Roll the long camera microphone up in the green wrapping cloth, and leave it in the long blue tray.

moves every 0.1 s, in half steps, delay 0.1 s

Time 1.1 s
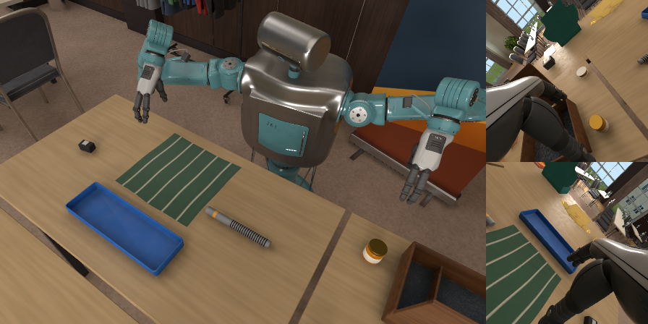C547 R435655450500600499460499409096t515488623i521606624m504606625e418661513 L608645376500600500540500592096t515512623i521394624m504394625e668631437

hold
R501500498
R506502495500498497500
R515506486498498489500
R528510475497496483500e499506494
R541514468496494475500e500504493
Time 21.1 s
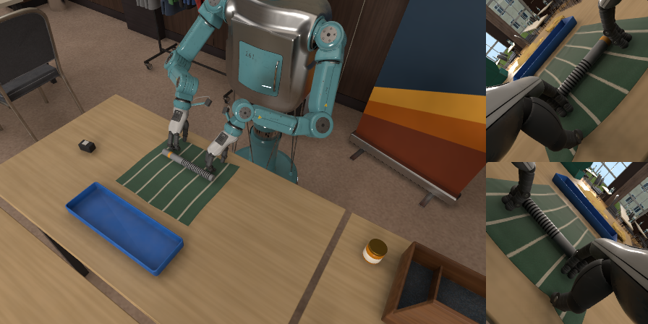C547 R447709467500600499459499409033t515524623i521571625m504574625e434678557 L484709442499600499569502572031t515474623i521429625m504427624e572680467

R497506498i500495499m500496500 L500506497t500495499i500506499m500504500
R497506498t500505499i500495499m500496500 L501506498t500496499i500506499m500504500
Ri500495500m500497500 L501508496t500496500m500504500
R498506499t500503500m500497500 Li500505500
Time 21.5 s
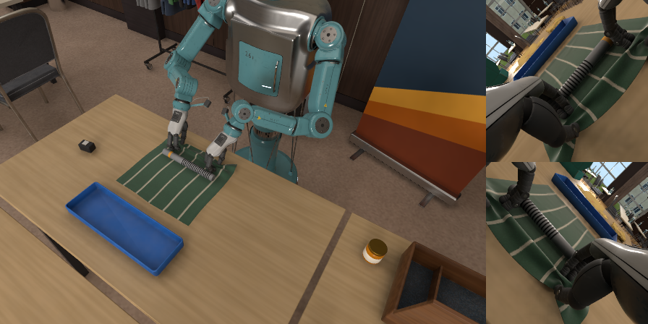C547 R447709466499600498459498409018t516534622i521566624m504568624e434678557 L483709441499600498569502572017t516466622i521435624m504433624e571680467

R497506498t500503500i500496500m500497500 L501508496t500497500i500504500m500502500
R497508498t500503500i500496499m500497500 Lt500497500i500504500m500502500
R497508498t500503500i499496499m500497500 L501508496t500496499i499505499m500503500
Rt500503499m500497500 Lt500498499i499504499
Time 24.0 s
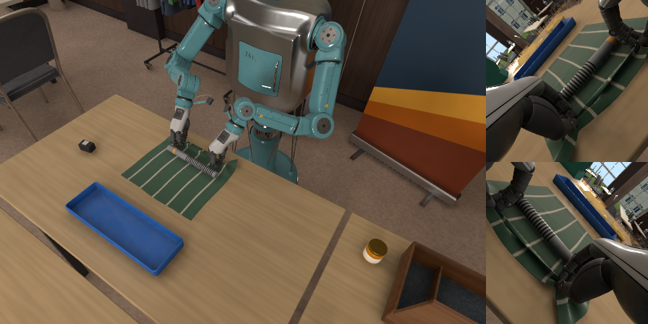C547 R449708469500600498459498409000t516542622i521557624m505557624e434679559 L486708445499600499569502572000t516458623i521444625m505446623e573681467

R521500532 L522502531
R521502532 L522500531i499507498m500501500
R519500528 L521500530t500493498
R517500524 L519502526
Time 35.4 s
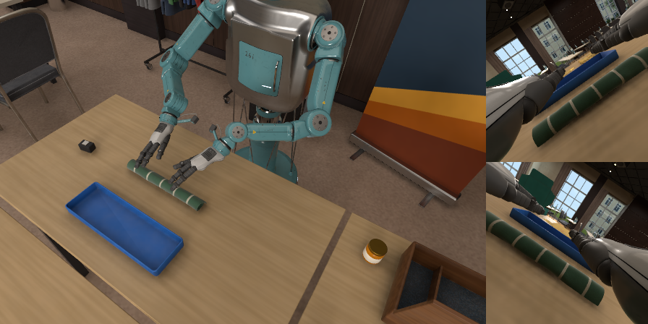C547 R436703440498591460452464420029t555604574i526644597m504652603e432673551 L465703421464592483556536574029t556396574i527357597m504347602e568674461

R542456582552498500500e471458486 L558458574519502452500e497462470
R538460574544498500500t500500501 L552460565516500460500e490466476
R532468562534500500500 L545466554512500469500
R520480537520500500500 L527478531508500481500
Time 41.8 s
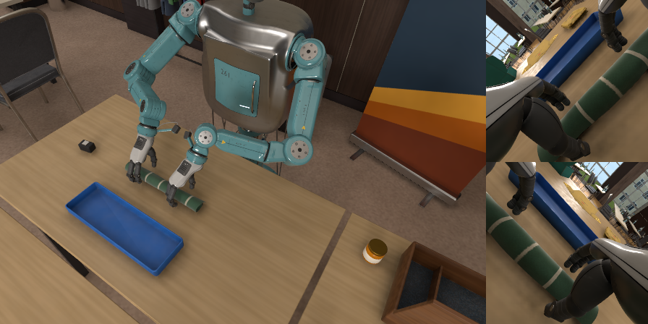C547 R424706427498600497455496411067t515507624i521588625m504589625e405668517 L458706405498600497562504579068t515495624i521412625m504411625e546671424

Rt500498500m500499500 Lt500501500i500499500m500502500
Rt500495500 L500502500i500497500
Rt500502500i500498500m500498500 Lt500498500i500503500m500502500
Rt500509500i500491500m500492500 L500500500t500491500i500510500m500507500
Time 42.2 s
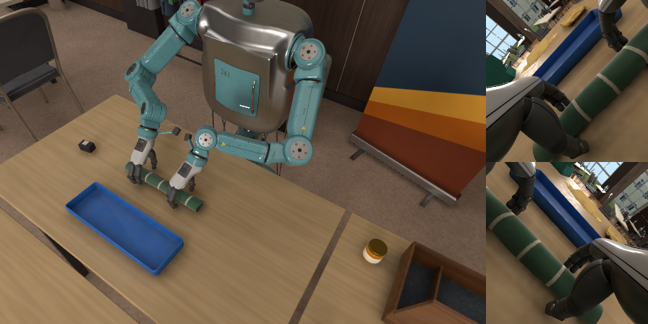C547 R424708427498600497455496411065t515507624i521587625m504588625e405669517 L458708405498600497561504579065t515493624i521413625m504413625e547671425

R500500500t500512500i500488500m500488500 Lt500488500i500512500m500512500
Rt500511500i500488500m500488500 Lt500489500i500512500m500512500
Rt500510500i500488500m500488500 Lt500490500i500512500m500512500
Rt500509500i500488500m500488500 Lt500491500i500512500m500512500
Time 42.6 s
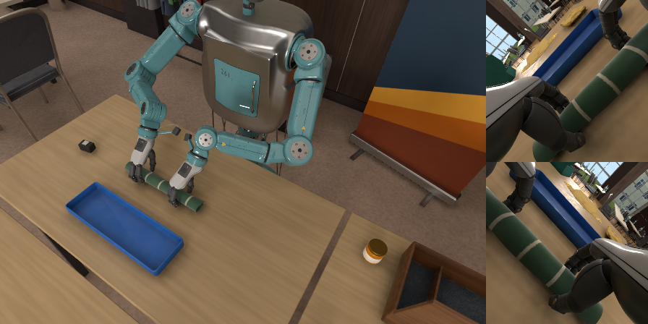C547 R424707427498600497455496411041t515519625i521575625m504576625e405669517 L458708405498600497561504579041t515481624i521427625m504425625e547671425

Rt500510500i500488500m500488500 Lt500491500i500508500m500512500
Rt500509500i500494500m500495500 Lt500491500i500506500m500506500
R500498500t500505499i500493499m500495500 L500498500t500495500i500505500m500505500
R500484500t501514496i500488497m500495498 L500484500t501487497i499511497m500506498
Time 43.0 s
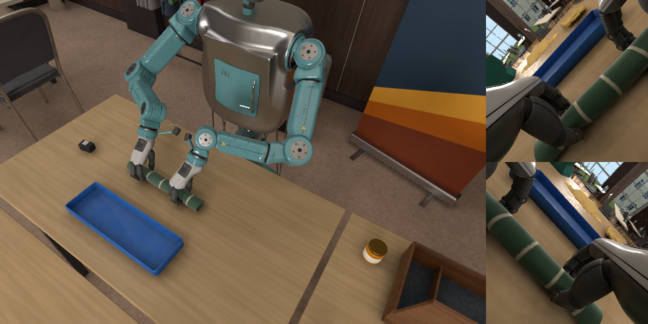C547 R424707427498600497455496411027t515524625i521567626m504566626e405669517 L458708405498600497561504579027t515475625i521433626m504434626e547671425

R498466499t502528490i499479493m500489496 L500466500t502472490i499521492m500512495
R496444495t504540483i499472488m500486494 L498444496t504461484i499528489m500516494
R494428491e486468482 L496428492t503463485m500515494e485468479
R490428483e488464476 L489428485t503462484i496527489e481464479
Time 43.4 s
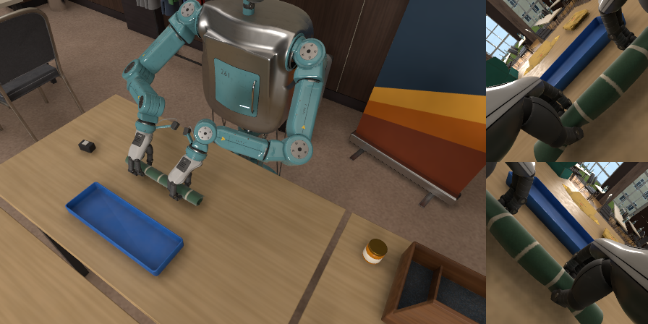C547 R423699426498600497455496411024t515526625i520565626m504564625e404667516 L458699404498600497561504579023t518475625i528437626m504436626e546669423

R489440477498498499500i500474489e493468475 L484440484t500462485i489523491e478468482
R492464484 L488464489t500464487i490520492m501511495
R497484493500500500500 Lt501469489i496520492m501511495
Rt504538484i505475490 Lt502471491i499519493m501511496
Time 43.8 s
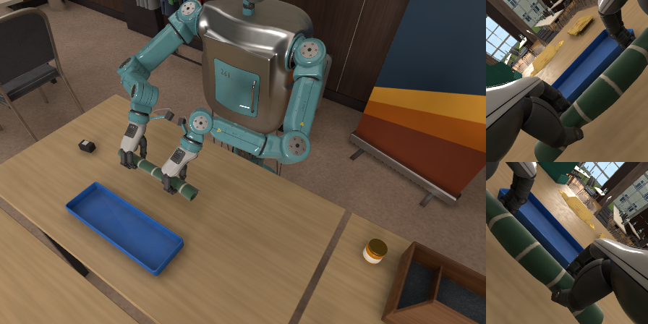C547 R421689423499600496456496410023t515526625i515564625m503564625e402661511 L455689402498600497561504579023t516475625i522437626m503437626e542663420

R500498500t504537485i505475491 Lt501473492i498518494m501510496
Rm501488495 Lt501474492i498517494
Rt502536486i495476491 Lt501475493i498516495m501509497
Rt501535487i493477491m500489496 Lt501476493
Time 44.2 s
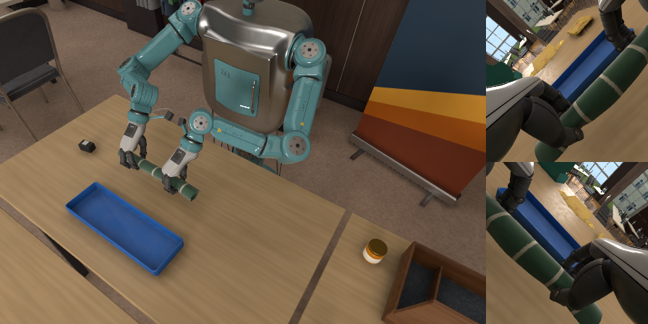C547 R421688423498600497455496411023t517525625i527564626m504563625e402660511 L456689401498600497561504579023t516476625i522437626m504437626e542663419

Rt501532488i494478492
Rt502530489i496479492m501489496 Li499515495m501508497
Rt502529490i498479493m501490496 Lt501477494
Ri498480493
hold
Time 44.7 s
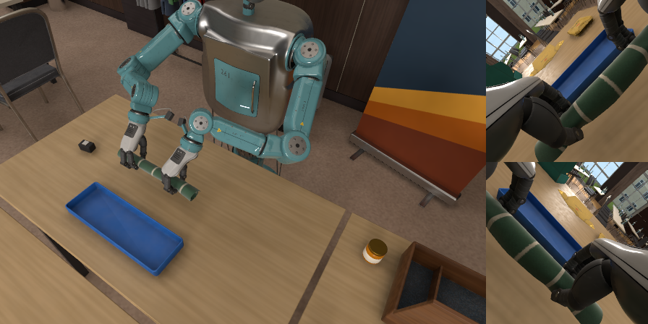C547 R421688423498600496455496411023t516526625i521565626m504564625e402661511 L455689402498600497561504579023t516475625i522437626m504437626e542663420

hold
hold
hold
R484500474497500500500 L484500474499500502500
R469500448496500502500 L469498448496500502500
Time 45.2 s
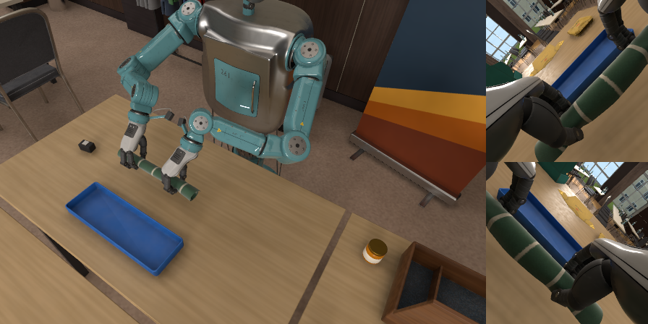C547 R421688423498600496455496411023t515526625i521565626m504564625e402661511 L455689402498600497561504579024t516476625i522437626m504437626e542663419

R457500427495500504500 L455498426495502504500
R451500421494500505500 L449500417494502505500t501478494
R447498415491500506500 L446500414494502505500
R446498414491502506500 L446500414491502506500
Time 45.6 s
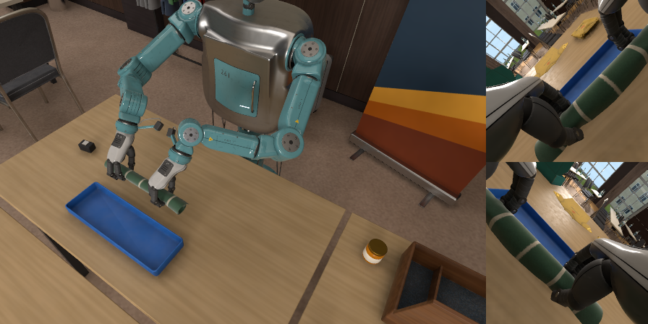C547 R413689409496600494455493411023t516526625i521565626m504564625e406657503 L447689387496600494562507578024t516476625i522437626m504437626e535659419

R446500414492502504500i499479492 L446502414491502506500t501477494
R451508418492500504500 L449510417494500505500
R463534439 L461534438495500504500
R477560464 L476558461
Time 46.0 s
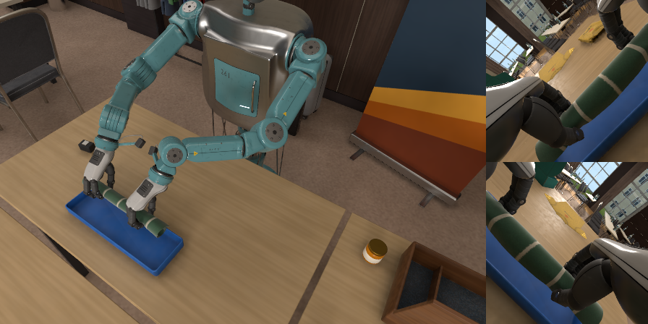C547 R402689391494599489455487412023t515526625i520565626m504564625e415650491 L436690369493599490562513577024t516476625i522437626m504437626e521651422

R492566484t503530490 L492566484
R500558497 L500556497
R502546504m501489496 L502544504
R502532504 L502534504
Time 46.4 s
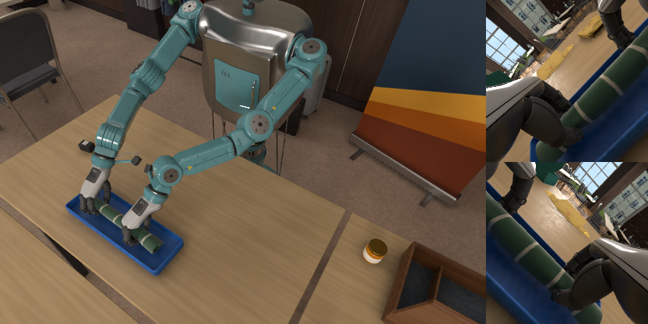C547 R399702386493599488455486412023t516526625i520564626m504564625e423649485 L433702364492599488562514577024t516476625i522437626m504437626e513650427

R500518503 L502520504
hold
hold
hold
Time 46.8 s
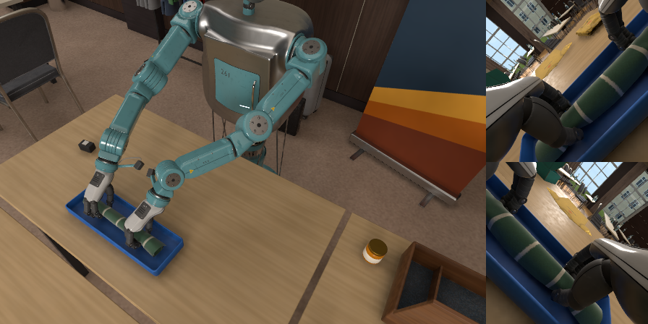C547 R399706387493599488455486412023t516526625i520564626m504563625e425651486 L433706365492599488562515577024t516476625i522437626m504437626e513651428

hold
hold
L500500500
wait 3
Rt502530490m501490496
Rt501521494i501487496m500495498 Lt500484496i499508497m500503498
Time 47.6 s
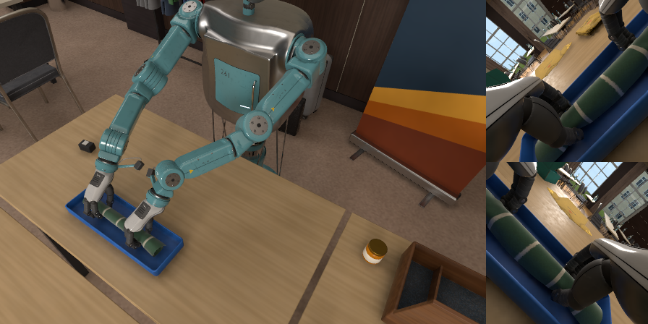C547 R399706387493599488455486412023t516526625i520564626m504563625e424651486 L433706365492599488562514577024t516476625i522437626m504437626e513651428

Rt500504499i501501499m500506500 Lt500497498i499496499m500493499
Rt499493500i501511500m500513500 Lt499506499i500488499m500487499
Rt499490500i500512499m500513500 Lt499509499i500487499m500487499
Rt499489500i500511499 Lt499510500i500489500
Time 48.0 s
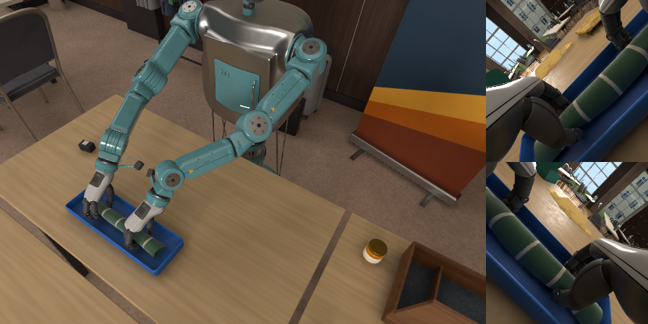C547 R399706387493599488455486412032t516524625i521571626m504571625e424651486 L433706365492599488562514577033t515477624i521429625m504428625e513651428

Rt500492500i500505500m500503500 Li500495500m500497500
Ri500501500 Lt500502500i500499500
R500496500t500497500i500498500 L500496500i500501500
R502474501 L500474500
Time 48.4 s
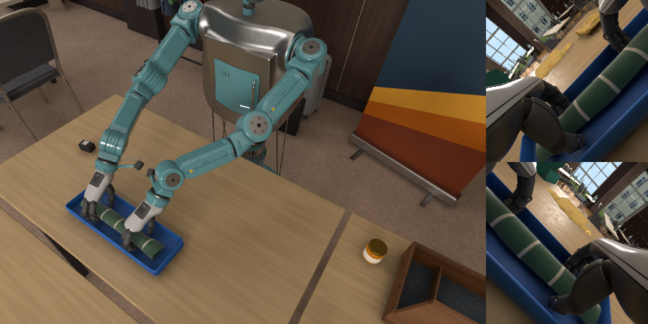C547 R399706387493599488455486412047t515515624i521578626m504577625e424651486 L433706365492599488562514577047t515484624i521422625m504423625e513651428

R502444501t500501500i500499500 L503446500t500499500
R503414507t500502500 L506416502
R503402517t500499500i500504500m500503500 L514402508t500503500i500497500m500496500
R503414544 L536414521
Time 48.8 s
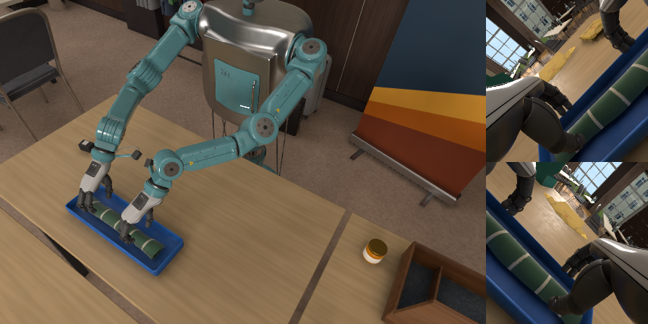C547 R400693388492599487455485412047t515515624i521577625m504577625e420650488 L434693365492599488562515577046t515484624i521423625m504423625e517650425

R504436570t500499500i500502500m500502500 L563438536t500502500i500498500m500498500
R507456593t500495500i500505500m500506500e431524576 L583456545t500506500i500494500m500495500e598528467
R509466605t500499500i500501500m500502500e436522582 L594464551t500502500i500498500m500499500
R509472610t500494500i500506500m500506500e445518584 L597472553t500507500i500494500m500494500
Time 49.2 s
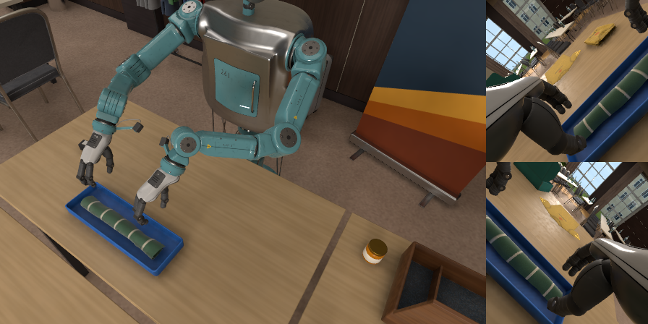C547 R401680404492599487455485412054t515512624i521582625m504582625e407653500 L448680373491599487562516577055t515488624i521418625m504418625e532654418

R511472609t500499500i500501500m500501500e453514579 L596474552t501501500i500499500m500499500
R510476599t500493500i500506500m500506500e461508571 L585476546t501506500i500494500m500494500
R508480582t500489500i500510500m500510500e471502558 L571480539t500510500i500490500m500490500
R505486551t500488500i500512500m500511500 L544488524t500511500i500489500m500488500
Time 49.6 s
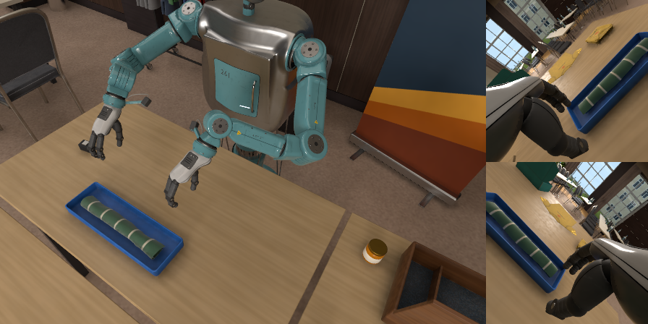C547 R403674425492599487455484412063t515508625i521586625m504586625e396656517 L466674384491599487562516577064t515493624i522413625m504414625e552658415

Ri500508500m500508500 Lm500492500
hold
R498502499
L500500500
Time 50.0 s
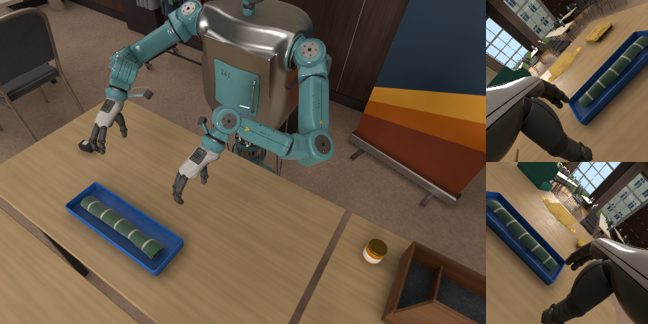C547 R403673429493599487455485412084t515497625i521596626m504596626e394656521 L470673386492599488562515577083t515502624i522404625m504404625e557658415

hold
hold
R499500502
R499500502
hold
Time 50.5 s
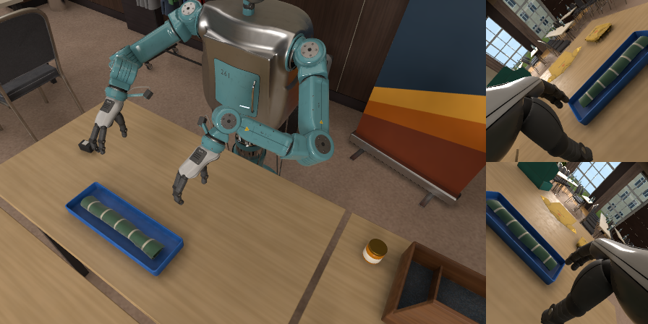C547 R403673430493599488455486412084t515497624i521596626m504596626e394656522 L470673386492599488562514577084t515503624i522404625m504404625e557658415

hold
hold
hold
hold
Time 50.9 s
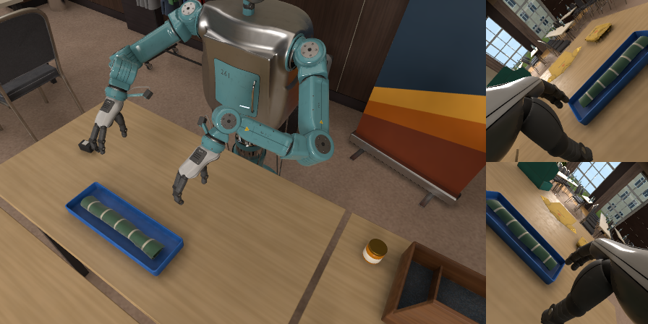C547 R403673430493599488455486412084t515497624i521596626m504596626e394656522 L470673386492599488562514577084t515503624i522404625m504404625e557658415

hold
hold
hold
hold
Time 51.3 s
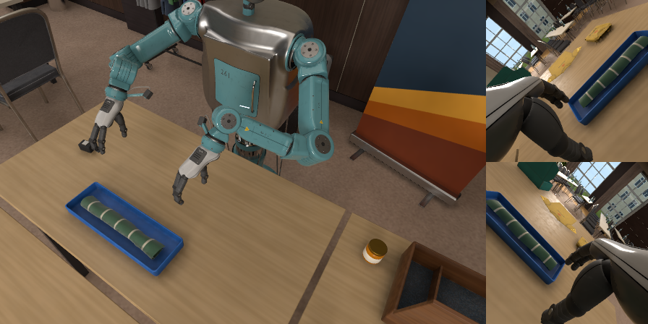C547 R403673430493599488455486412084t515497624i521596626m504596626e394656522 L470673386492599488562514577084t515503624i522404625m504404625e557658415

done
